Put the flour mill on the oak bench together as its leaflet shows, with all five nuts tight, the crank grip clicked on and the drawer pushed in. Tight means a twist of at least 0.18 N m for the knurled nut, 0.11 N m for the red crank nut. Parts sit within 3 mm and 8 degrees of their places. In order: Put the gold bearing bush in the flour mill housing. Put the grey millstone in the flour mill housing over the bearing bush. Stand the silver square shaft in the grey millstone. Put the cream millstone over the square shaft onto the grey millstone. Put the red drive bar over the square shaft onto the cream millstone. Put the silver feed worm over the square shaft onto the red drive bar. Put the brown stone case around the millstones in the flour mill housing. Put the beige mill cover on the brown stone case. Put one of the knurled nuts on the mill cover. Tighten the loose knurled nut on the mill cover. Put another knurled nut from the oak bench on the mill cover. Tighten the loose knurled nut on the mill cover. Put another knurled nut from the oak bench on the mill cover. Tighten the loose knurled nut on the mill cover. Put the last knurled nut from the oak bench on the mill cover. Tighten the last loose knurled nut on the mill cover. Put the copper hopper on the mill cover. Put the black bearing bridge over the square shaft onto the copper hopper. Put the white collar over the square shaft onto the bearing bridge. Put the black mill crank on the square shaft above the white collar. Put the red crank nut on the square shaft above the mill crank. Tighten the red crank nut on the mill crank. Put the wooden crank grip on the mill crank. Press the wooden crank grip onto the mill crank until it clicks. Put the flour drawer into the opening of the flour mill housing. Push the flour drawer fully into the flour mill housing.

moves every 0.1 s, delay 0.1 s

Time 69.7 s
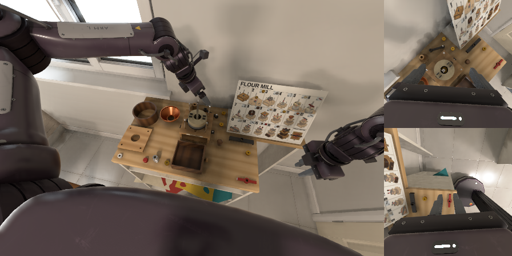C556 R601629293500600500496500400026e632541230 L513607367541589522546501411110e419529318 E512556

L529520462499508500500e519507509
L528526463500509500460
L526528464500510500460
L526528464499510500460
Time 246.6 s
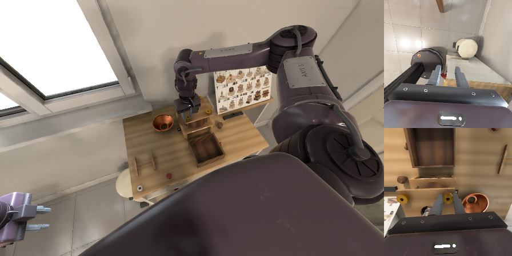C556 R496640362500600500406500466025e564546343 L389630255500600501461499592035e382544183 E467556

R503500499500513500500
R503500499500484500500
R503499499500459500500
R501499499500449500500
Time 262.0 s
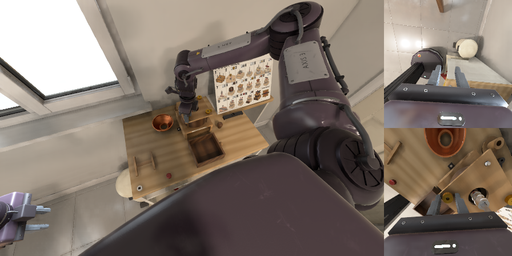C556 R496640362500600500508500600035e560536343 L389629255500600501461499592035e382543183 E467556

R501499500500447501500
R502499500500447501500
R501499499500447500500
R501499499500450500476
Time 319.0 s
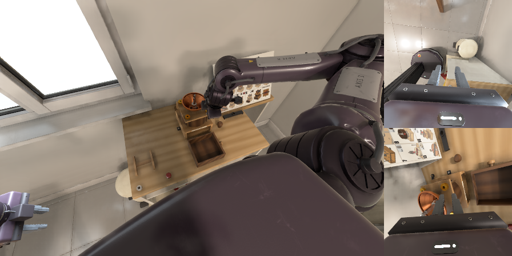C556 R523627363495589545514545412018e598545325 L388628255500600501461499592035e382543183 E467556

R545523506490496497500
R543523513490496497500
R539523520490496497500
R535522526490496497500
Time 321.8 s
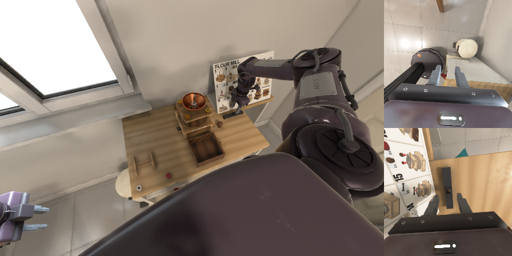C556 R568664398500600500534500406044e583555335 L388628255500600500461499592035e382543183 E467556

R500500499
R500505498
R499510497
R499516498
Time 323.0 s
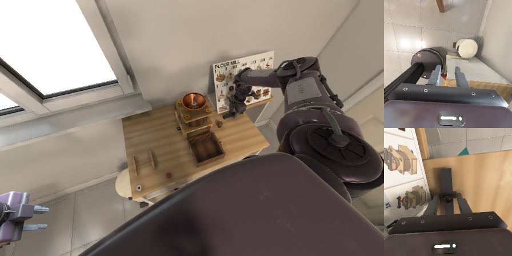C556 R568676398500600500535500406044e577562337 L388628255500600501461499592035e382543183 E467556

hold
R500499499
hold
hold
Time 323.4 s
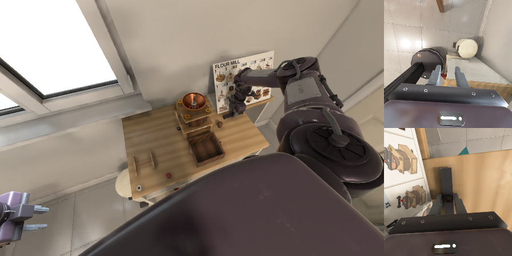C556 R568676398500600500535500406024e577562337 L388628255500600501461499592035e382543183 E467556

hold
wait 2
R500492498
R500483498
R498470500
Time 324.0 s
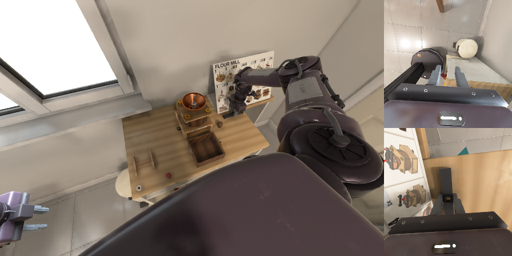C556 R568674398500600500535500406024e578561337 L388628254500600500461499592035e382543183 E467556

R495458501
R488451503
R481450506
R473454510
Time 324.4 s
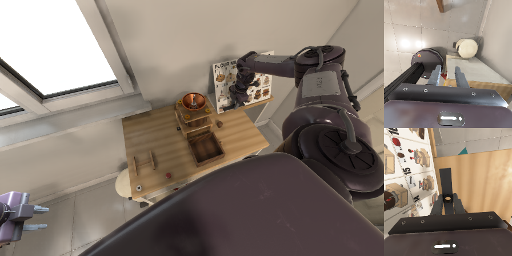C556 R564656400500600500535500406024e583553335 L388628255500600501461499592035e382543183 E467556

R467460513
R461465515e467486514
R458469515
R457471514500499500500
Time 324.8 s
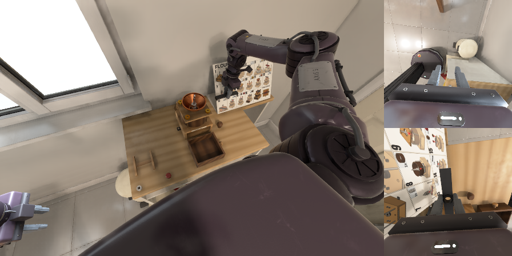C556 R546638407500600500535500406024e571546340 L388628255500600500461499592035e382543183 E467556

R456471510
R456469504
R457468497e469487504
R459468488e479479500
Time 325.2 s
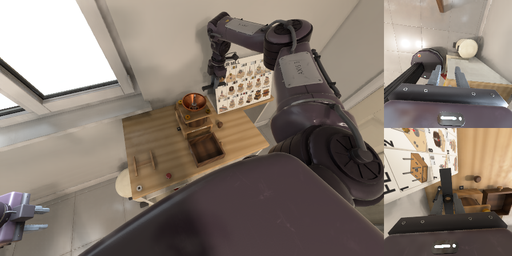C556 R527625410500600500536500407024e558541343 L389628254500600500461499592035e382543182 E467556

R462467480500499500500e486476498
R467468473e494476496
R470470467e500475494
R472474464e500476493
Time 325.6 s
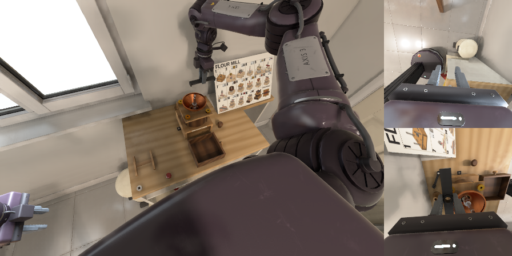C556 R511611399500600500537500407024e557529341 L389628254500600501461499592035e382543182 E467556

R474480465e498479493
R480494472e495487496
R486506481e495496499
R494511490
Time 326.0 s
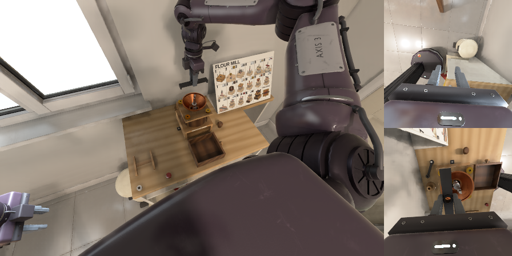C556 R502607388501600500536500407024e557523339 L389628255500600501461499592035e382543183 E467556

R499509497
R501505499
hold
R501498499
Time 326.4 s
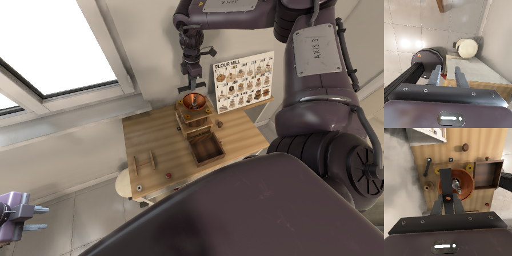C556 R501611386500600500536500407024e557524339 L389628254500600500461499592035e382543182 E467556

hold
hold
hold
hold
hold
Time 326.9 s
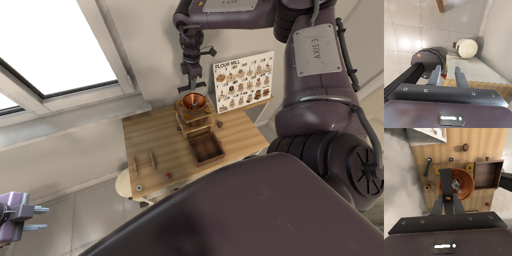C556 R501611386500600500537500407024e557524339 L389628254500600501461499592035e382543183 E467556

hold
hold
R502499499
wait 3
R504499493
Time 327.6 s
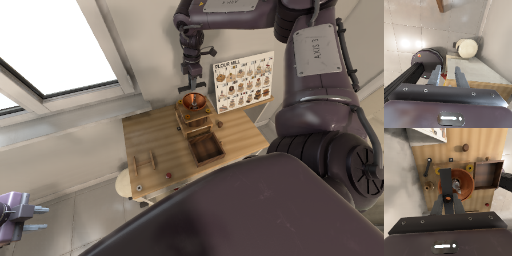C556 R501611386500600500537500407024e557524339 L389628254500600501461499592035e382543183 E467556

R506500487
R509502482
R510505480
R507511487
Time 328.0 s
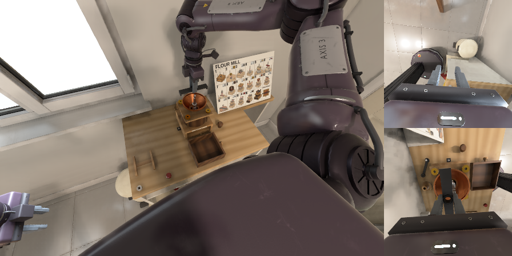C556 R504612382500600500537500407024e562525339 L389628254500600501461499592035e382543183 E467556

R502515496
R500514499
R500510500
R501506499
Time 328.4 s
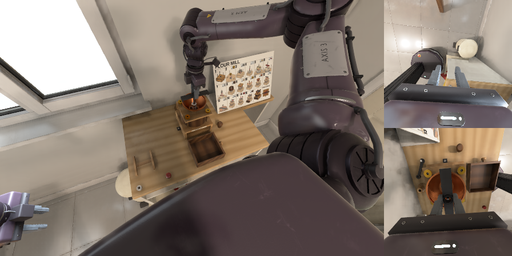C556 R505618379500600500537500407024e564528339 L389628255500600500461499592035e382543183 E467556

R502504498
hold
hold
hold
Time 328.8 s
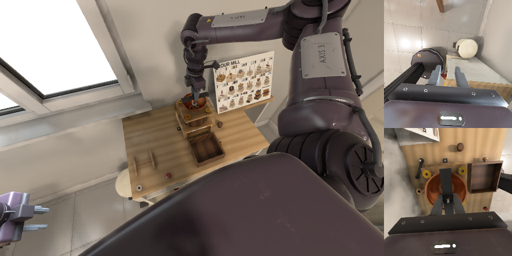C556 R505620379500600500537500407024e564528340 L389628254500600501461499592035e382543183 E467556

hold
R500499499
hold
hold
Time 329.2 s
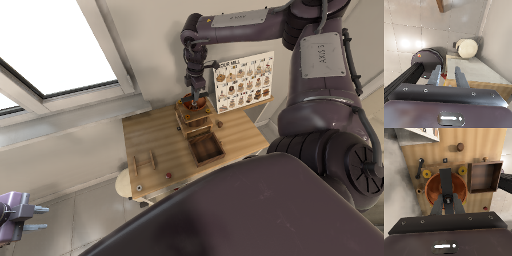C556 R505620379500600500537500407024e564528340 L389628254500600501461499592035e382543183 E467556

hold
R500502502501500501500
R499505504
R500508502
R500509500
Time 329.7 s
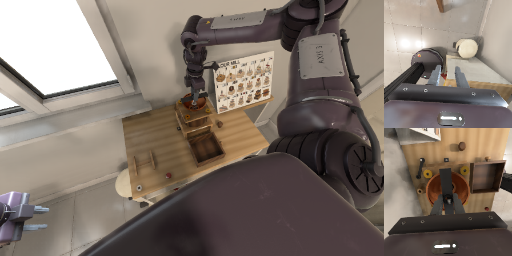C556 R504622380499600501537501407024e564529340 L389628254500600501461499592035e382543183 E467556

R502510499
R503513499
R504515500
R504517500
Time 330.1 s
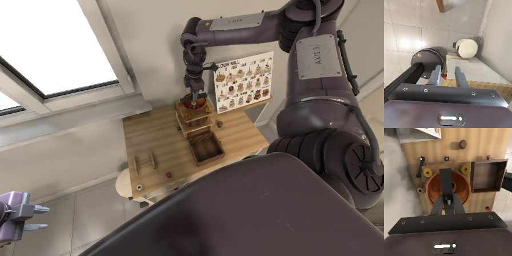C556 R503623382498600501537502407024e563530342 L388628255500600501461499592035e382543185 E467556

R505518500
hold
hold
hold
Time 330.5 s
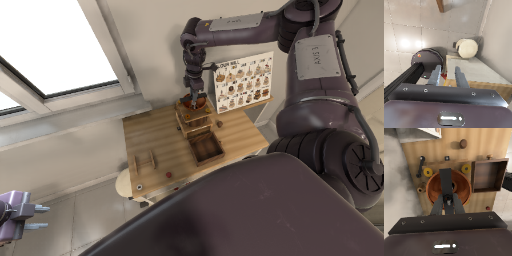C556 R503623382498600501537502407024e563530342 L388628256500600501461499592035e382543185 E467556

hold
R505510499
R505504499e498498500
R504499499e498495499
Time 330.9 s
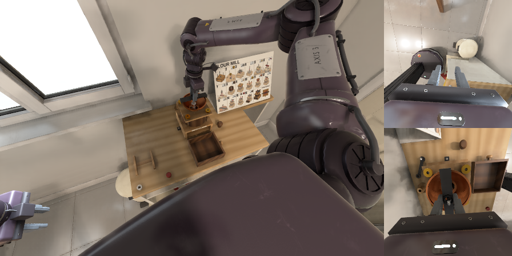C556 R503623382499600501537501407024e563530342 L388628255500600501461499592035e382543185 E467556

R504495498
hold
hold
R501497498
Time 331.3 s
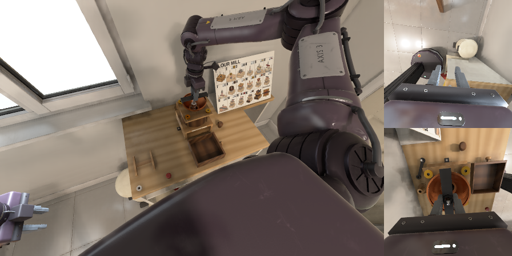C556 R504622380499600501537501407024e564528339 L389628254500600501461499592035e382543182 E467556

hold
hold
hold
R500499500
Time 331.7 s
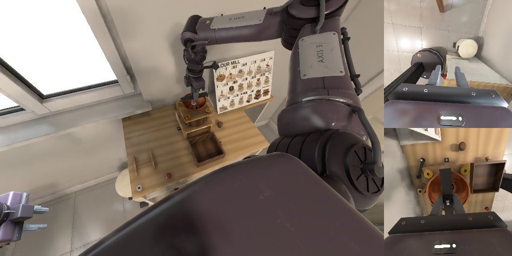C556 R504622380499600501537501407024e564528340 L389628254500600501461499592035e382543183 E467556

hold
R501499499
hold
hold
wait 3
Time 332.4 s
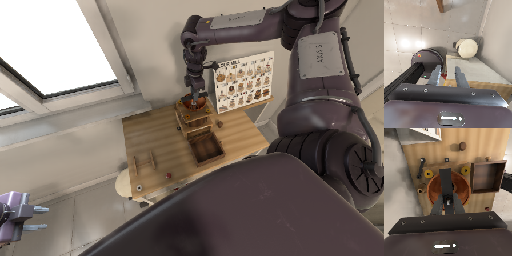C556 R504622381499600501537501407024e563528340 L389628254500600501461499592035e382543183 E467556

R501504499500500499500
R501508498
R500509498500500499500
R502512499
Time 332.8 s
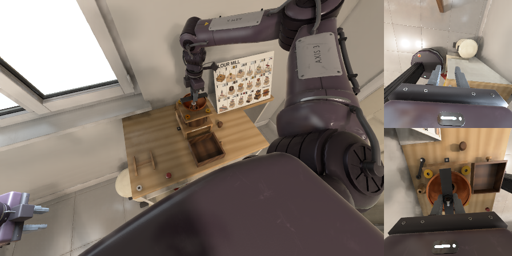C556 R504623381500600501537501407024e562529341 L389628255500600501461499592035e382543183 E467556

R503515499
R504517500
hold
hold
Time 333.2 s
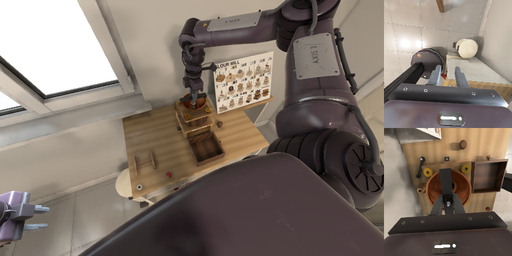C556 R503623382500600501537501407024e561530342 L388628256500600501461499592035e382543185 E467556

hold
hold
hold
hold
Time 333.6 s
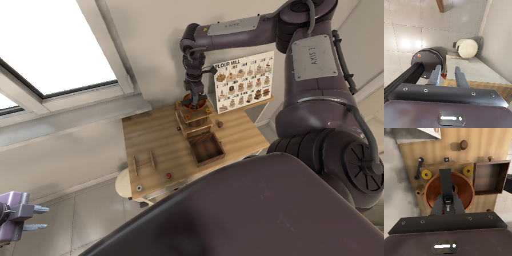C556 R504627380500600500537500407024e562531341 L389628254500600501461499592035e382543183 E467556

hold
hold
R501500500500500500514
R501500499500500500510
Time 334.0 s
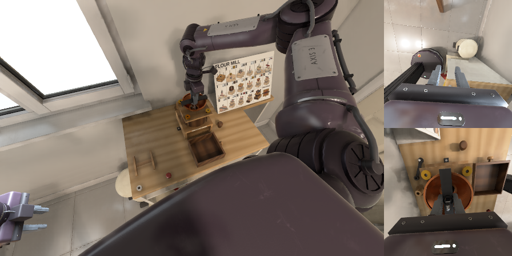C556 R504627380501600500537500407024e562531341 L389628255500600501461499592035e382543183 E467556

hold
hold
R501499499
R501493499
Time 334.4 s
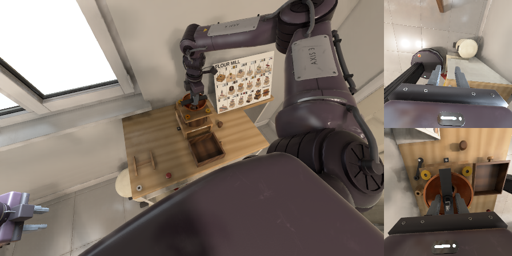C556 R504627380501600500537500407034e562531341 L389628255500600501461499592035e382543183 E467556

R501486499
R501477499
R500471497
R494469489
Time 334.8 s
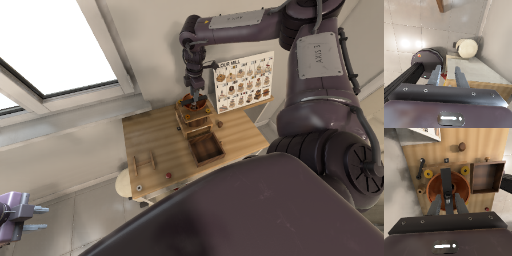C556 R504620380501600500537500407034e563529340 L389628254500600501461499592035e382543183 E467556

R487473479e495487497
R479489468500501500500e491491499
R474506460
R473515458500501500500
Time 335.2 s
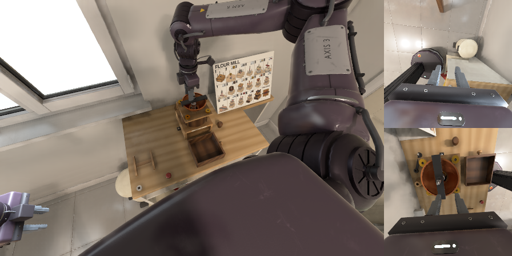C556 R497612370501600501536500407034e562524339 L389628255500600501461499592035e382543183 E467556

R474518460500501500510
R474519460499501500500
R474519459499502500500e474506505
R474519459e471507504
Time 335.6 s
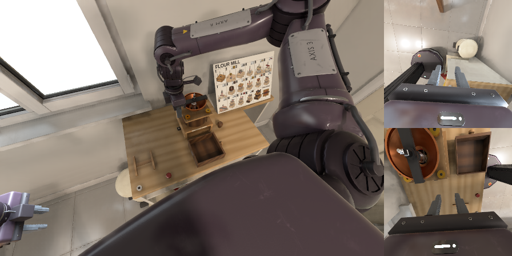C556 R483622349501600500534500406044e552527341 L389628255500600501461499592035e382543183 E467556

R474519459500501501500e470509503
R474519459500501501500e467509501
R474518460500501501500
R475519460500502500500
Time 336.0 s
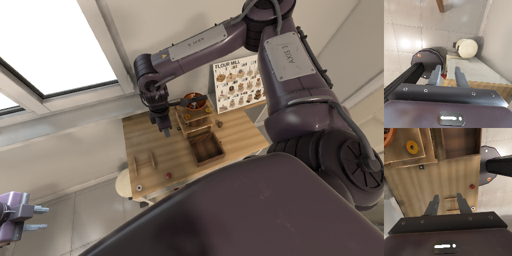C556 R472629333501600501532500405044e541530342 L389628255500600501461499592035e382543183 E467556

R474519460
R474519460500501501500
R474519460500501501500e461514490
R474519460500501501500e459514486
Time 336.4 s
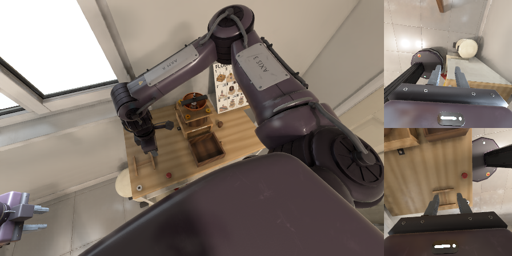C556 R460638315501600501530500405044e525536340 L389628255500600501461499592035e383543183 E467556

R475519460499502500500e461517484
R475521460e462520481
R476524462500501501500e463521477
R479527467
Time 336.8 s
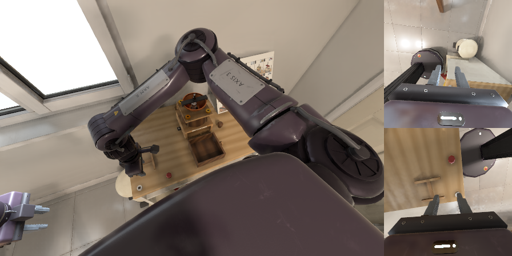C556 R447649296501600500528500404044e503546330 L389628255500600501461499592035e383543183 E467556

R483529472
R488528480500501501500
R494525488
R499518495
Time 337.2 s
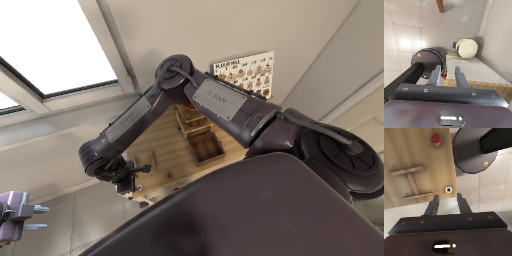C556 R441660287500600500527500404044e495553324 L389628255500600501461499592035e383543184 E467556

R500511499
R501505499
hold
hold
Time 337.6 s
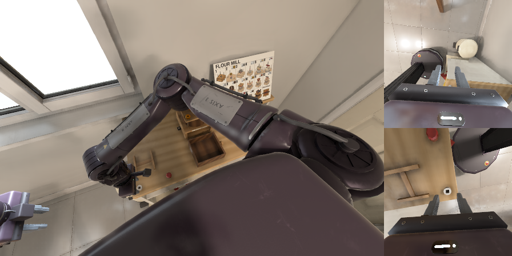C556 R440665286500600500527500404044e494558322 L389628255500600501461499592035e383543184 E467556

hold
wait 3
R502498501
hold
hold
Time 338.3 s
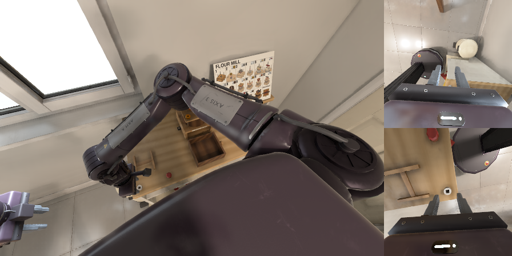C556 R441665286500600500527500404044e494557322 L389628255500600501461499592035e383543184 E467556

hold
R501505500
R500511501
R500517501
R501520501e500521495
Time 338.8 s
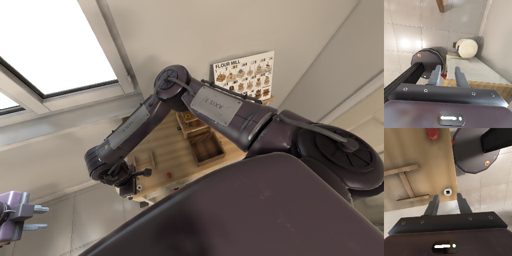C556 R440667287500600500527500404044e494559321 L389628255500600501461499592035e383543184 E467556

R501519500500500500500e501521495
R502515500e502518496
R501510500e502514497
R501506500e502510498
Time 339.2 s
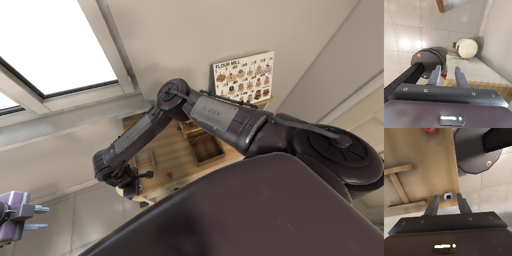C556 R440676287500600500527500404044e494567320 L389628255500600501461499592035e383543184 E467556

hold
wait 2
R502499500500500500467
hold
hold
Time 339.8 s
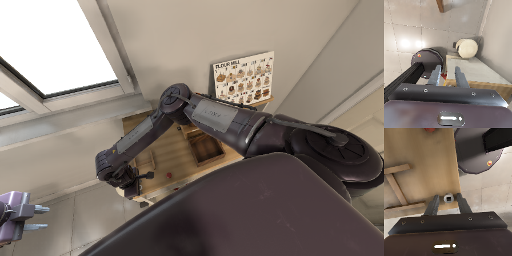C556 R440677287500600500527500404044e495570320 L389628255500600501461499592035e383543184 E467556

hold
hold
hold
hold
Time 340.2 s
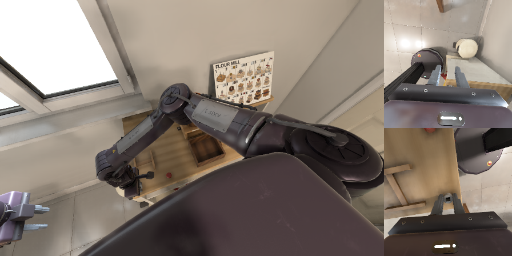C556 R440677287500600500527500404023e495570320 L389628255500600501461499592035e383543184 E467556

hold
R501493500
R503486502500501500500
R509478511500504500500
R516473521500507500500
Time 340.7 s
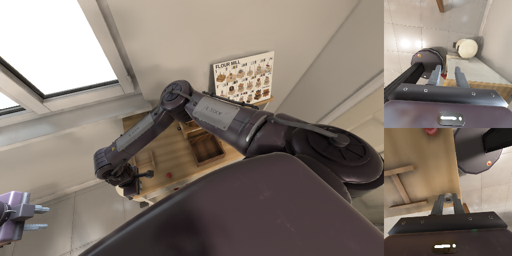C556 R441673288500600500525500403023e496568321 L389628255500600501461499592035e383543184 E467556

R522471530500511500500
R524471534500513500500
R525472536500515500500e532481524
R526473536500516500500
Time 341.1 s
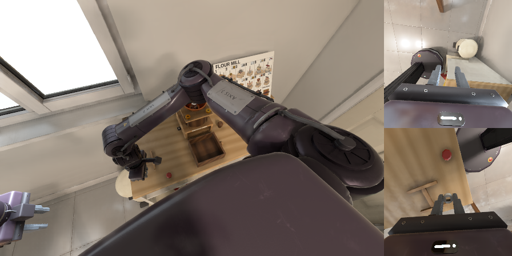C556 R450661302500600500508500400023e507561332 L389628255500600501461499592035e383543183 E467556

R525473535500517500500
R525474535500517499500
R524474535500517499500e530479511 Le499499502
R524475534500518500500e529471509
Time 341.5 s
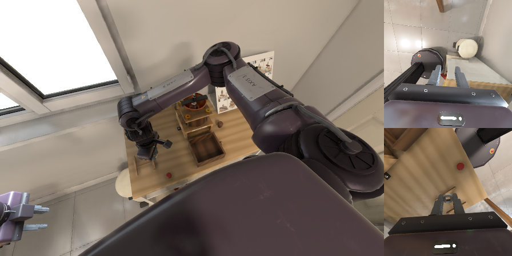C556 R461649318500600500482500402023e523554341 L389628255500600501461499592035e383543183 E467556

R524476532500518500500e525469505
R524476532500517500500e526476503
R523476532500517500500e527484502
R523476532500518500500e526481500
